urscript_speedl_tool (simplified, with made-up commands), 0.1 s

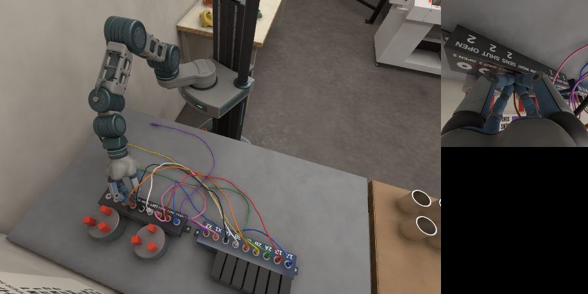R -300 733 276, 13 80 -59, 82 -42 -40, 8, tips 0 -12 158, 12 0 158, 0 15 159, -15 0 158. Base. Camera 806, 2 83 56, 100 -2 0

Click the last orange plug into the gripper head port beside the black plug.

speedl(in_tool([-0.003, 0.005, -0.015, 0.03, 0.08, 0.05]), a=5)
rq_move(255)
set_thumb([0.000, 0.054, -0.002])
set_index([-0.047, 0.000, 0.001])
set_middle([0.000, 0.230, 0.190])
set_ring([-0.221, 0.000, 0.190])
set_base([0.000, 0.000, 0.00])
